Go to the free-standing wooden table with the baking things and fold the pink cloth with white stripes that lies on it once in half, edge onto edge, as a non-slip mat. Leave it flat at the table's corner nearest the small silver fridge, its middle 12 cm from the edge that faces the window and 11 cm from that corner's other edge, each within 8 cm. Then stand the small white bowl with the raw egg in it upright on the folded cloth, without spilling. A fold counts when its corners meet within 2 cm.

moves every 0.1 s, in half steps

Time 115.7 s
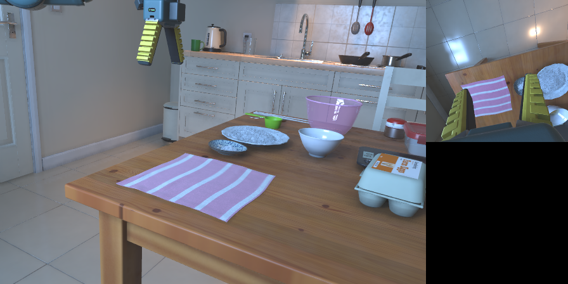C517 R472514444500600500547500588092e401479440

hold
E494499
E478496
E454492
E427488
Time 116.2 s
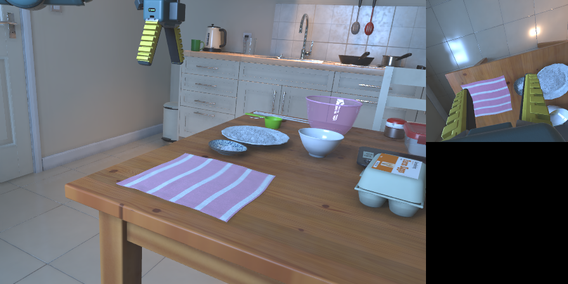C517 R472514444500600500547500588092e401479440

E400483
E376479
E357476
E342473
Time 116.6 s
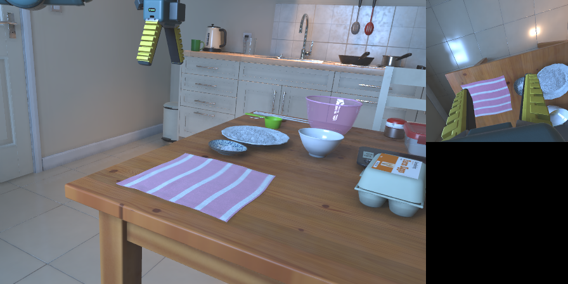C517 R472514444500600500547500588092e401479440

E332472
E327471
E329471
E336472
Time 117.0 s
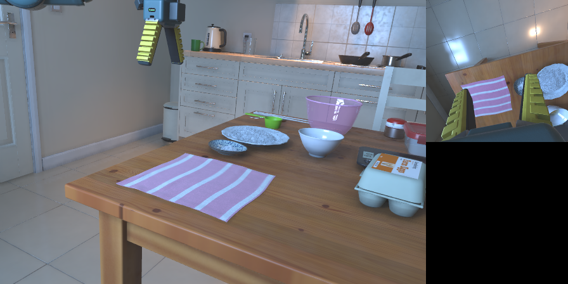C517 R472514444500600500547500588092e401479440

E348474
E365477
E387481
E413485
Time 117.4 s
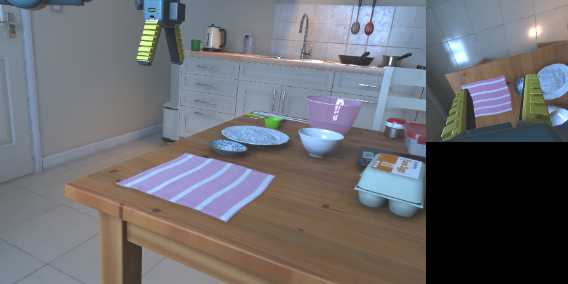C517 R472514444500600500547500588092e401479440

E441490
hold
hold
hold
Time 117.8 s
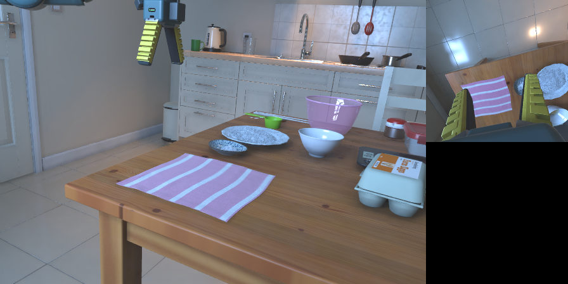C517 R472514444500600500547500588092e401479440

hold
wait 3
E504501
E520504
E545510
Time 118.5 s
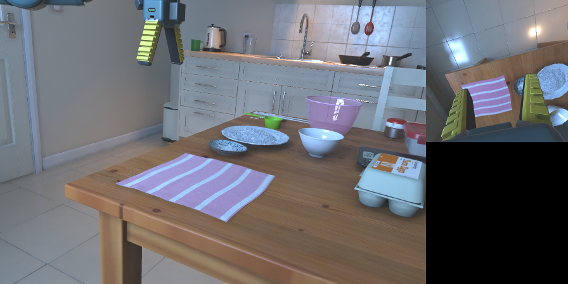C517 R472514444500600500547500588092e401479440

E576517
E605523
E629528
E647532
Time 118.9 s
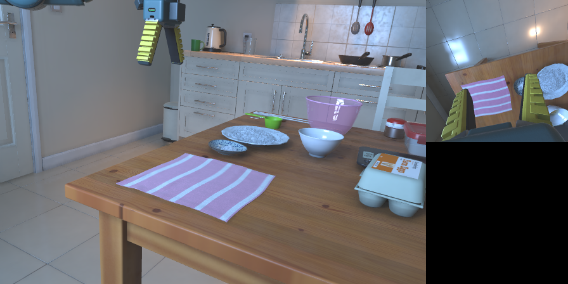C517 R472514444500600500547500588092e401479440

E658535
E660535
E653534
E638531
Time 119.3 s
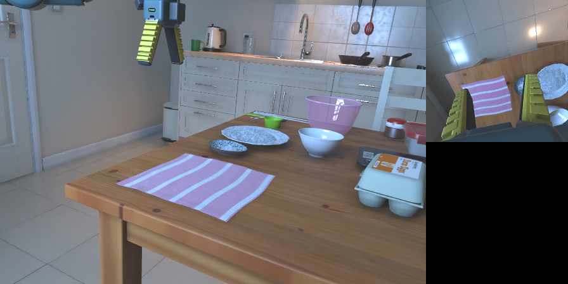C517 R472514444500600500547500588092e401479440

E616526
E588519
E555512
hold
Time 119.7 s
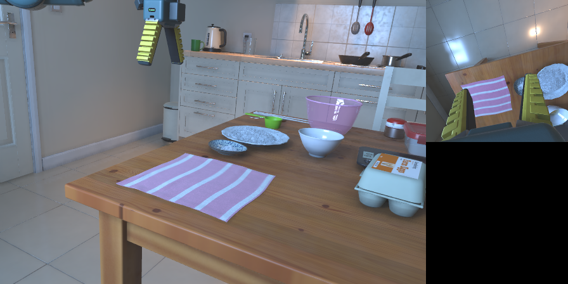C517 R472514444500600500547500588092e401479440

hold
hold
hold
hold
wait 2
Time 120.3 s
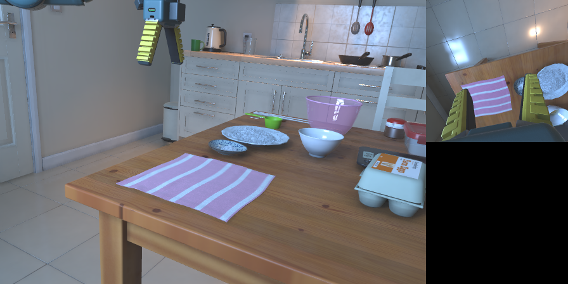C517 R472514444500600500547500588092e401479440

B500506500
B500519500
B500535499
B500547499
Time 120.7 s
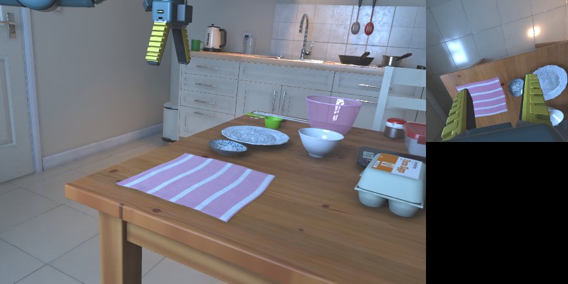C517 R476514450500600500547500588092e405479446

B501551499
B501548500
B500539500
B500525500
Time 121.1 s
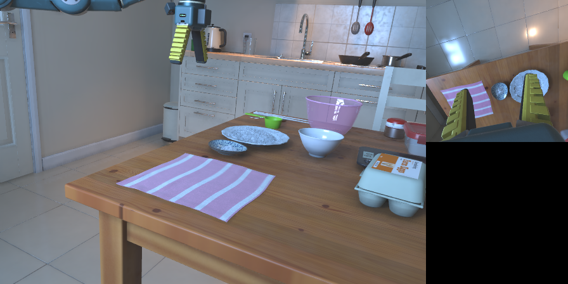C517 R486513469500600500547500588092e415479465

hold
hold
hold
hold
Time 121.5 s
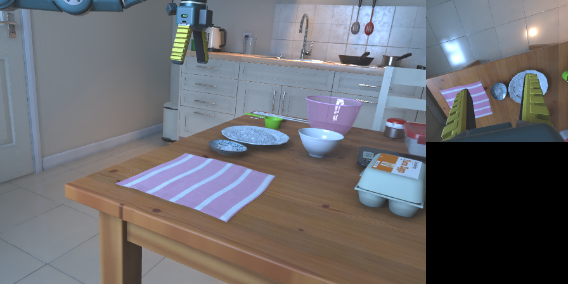C517 R487514470500600500547500588092e416479466

hold
hold
R494506477500506500497
R486514451500514500491
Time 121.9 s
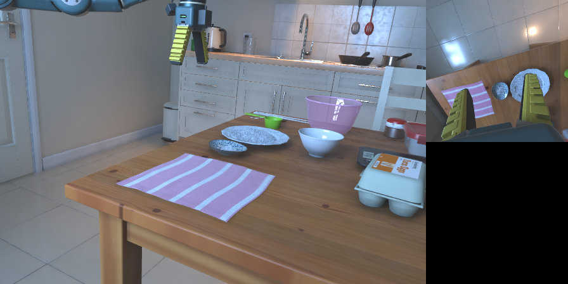C517 R486515467500600500550500587089e415479466

R481522430500520500500
R479524422500522500493
R476526414500524500500
R474526411498526501493
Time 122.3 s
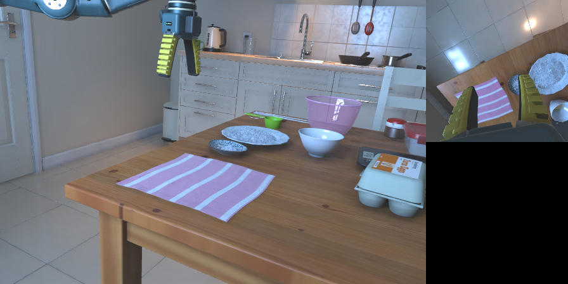C517 R482519452500600501562499578077e410482461

R476526410498526501500
R476528410498526501493
R476528410498526501500
R474526411499526498493
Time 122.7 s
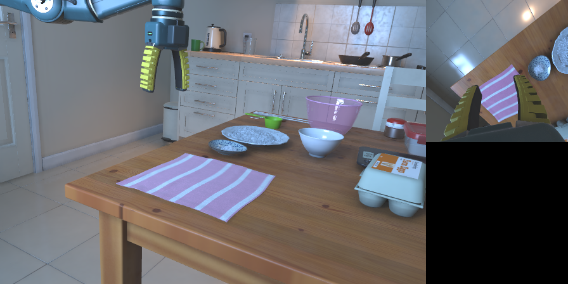C517 R475526429500600501578500562063e408484456

R476526410499526498500
R476528410498526501493
R476526410498526501500
R476526410498524501494
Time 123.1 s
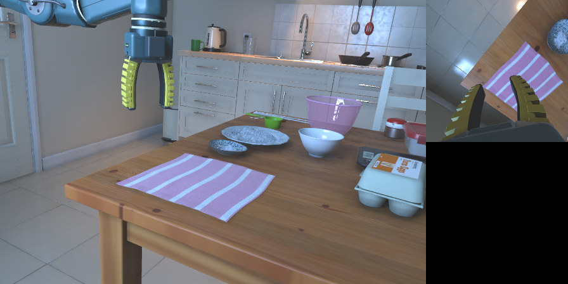C517 R470531412500600501588499548054e408486451

R477526412498524501500
R478524415497524499495
R480522428497520499500
R485518443498516501500
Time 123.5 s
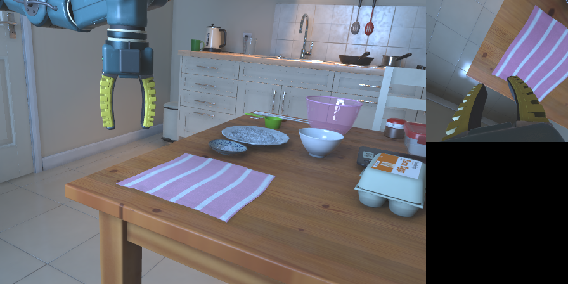C517 R465537392500600501595499530045e411487445

R494508468498510501500
hold
hold
hold
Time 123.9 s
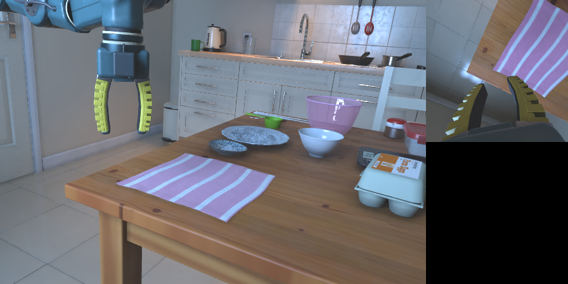C517 R464538390500600501596500528045e412487443

R500500500
hold
R500504500
R500518500e500518500
R500534500e500534500
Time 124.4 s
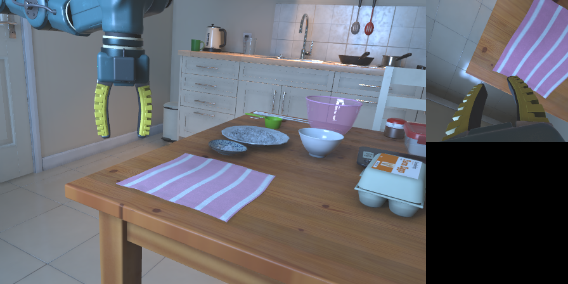C517 R464541390500600500596500528045e412488443

R500542500e500542500
R500538500e500540500
R500528500e500532500
R500512500e500516500
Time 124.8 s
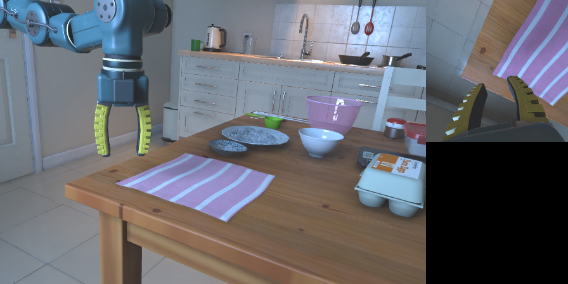C517 R464548390500600500596500528045e412497443

hold
hold
hold
hold
R503526507
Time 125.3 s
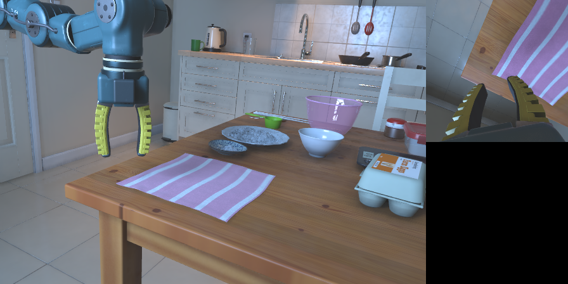C517 R464548390500600500596500528045e412497443

R505550511
R503554512
R503546507
R502542504
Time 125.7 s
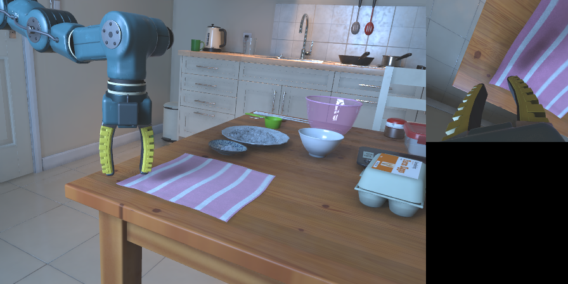C517 R465559392500600500596500528045e412500444

R500534500
R500518500
hold
R498504501
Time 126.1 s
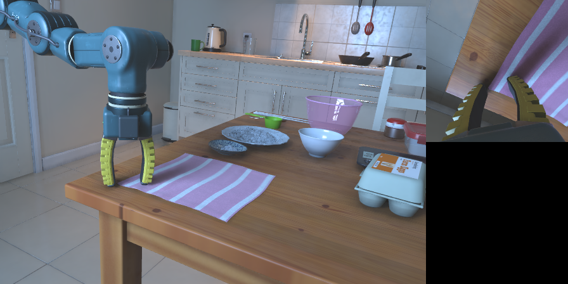C517 R465563392500600500596500528045e412502444

hold
hold
hold
R498506501
hold
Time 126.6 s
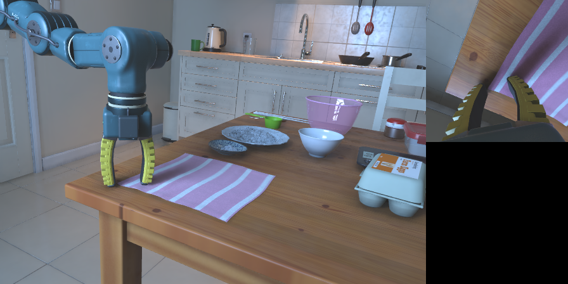C517 R466563392501600500596499528044e412502444

hold
hold
R496504500499498503460
R496504500499498503460
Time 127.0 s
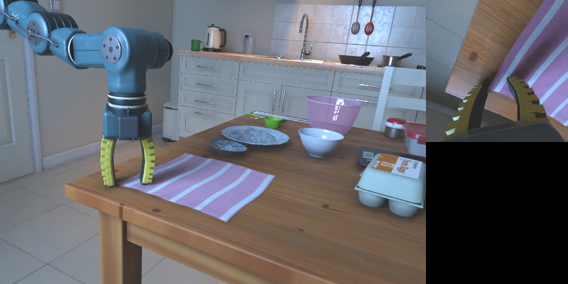C517 R466563392501600500596499528042e412502444

R496506502500500500460
R498506501500502500490
R498504501499500503491
R500502500499500503495
